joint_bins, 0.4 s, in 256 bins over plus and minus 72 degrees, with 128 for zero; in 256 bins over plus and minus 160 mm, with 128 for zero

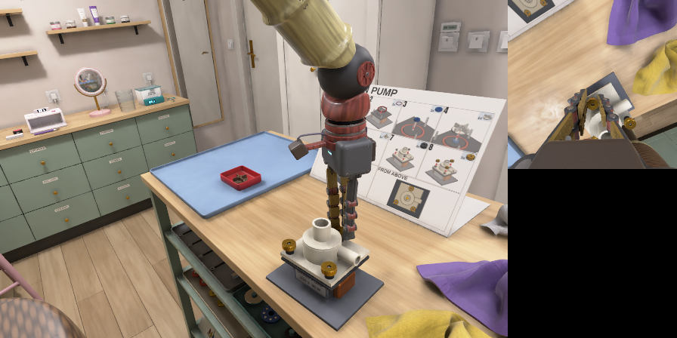R joints 7 21 31 85 0 43 22, 631 -74 101, 1 0 -100, -49 -87 -1, 22. Torso joints 255. Camera 209 -385 466, 54 73 -42, 77 -63 -11

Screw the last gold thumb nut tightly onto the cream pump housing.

128 128 128 128 127 128 136 63 128
